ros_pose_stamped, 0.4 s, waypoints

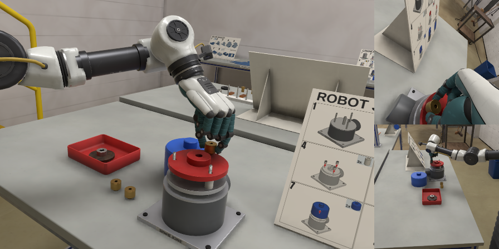R 566 -623 152, 0 0 -100, -1 -100 0, 10, tips 15 29 124, 16 64 125, 7 45 63, -10 42 57, -22 41 51. Base. Camera 80 -902 387, 77 54 -33, 60 -80 8
pose: {position: {x: 0.5662, y: -0.6232, z: 0.1516}, orientation: {x: 1.000, y: -0.003, z: 0.001, w: 0.000}}
gripper: {position: 0.0105}
thumb: {thumb_x: 0.0154, thumb_y: 0.0289, thumb_z: 0.1238}
index: {index_x: 0.0158, index_y: 0.0638, index_z: 0.1252}
middle: {middle_x: 0.0069, middle_y: 0.0449, middle_z: 0.0633}
ring: {ring_x: -0.0103, ring_y: 0.0424, ring_z: 0.0565}
little: {little_x: -0.0218, little_y: 0.0413, little_z: 0.0513}
base: {forward: 0.0000, left: 0.0000, turn_left: 0.000}

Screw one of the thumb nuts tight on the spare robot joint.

pose: {position: {x: 0.5666, y: -0.6227, z: 0.1519}, orientation: {x: 1.000, y: -0.003, z: 0.001, w: 0.001}}
gripper: {position: 0.0160}
thumb: {thumb_x: 0.0151, thumb_y: 0.0248, thumb_z: 0.1239}
index: {index_x: 0.0154, index_y: 0.0678, index_z: 0.1254}
middle: {middle_x: 0.0069, middle_y: 0.0449, middle_z: 0.0634}
ring: {ring_x: -0.0103, ring_y: 0.0422, ring_z: 0.0560}
little: {little_x: -0.0215, little_y: 0.0410, little_z: 0.0509}
base: {forward: -0.0001, left: 0.0000, turn_left: 0.000}
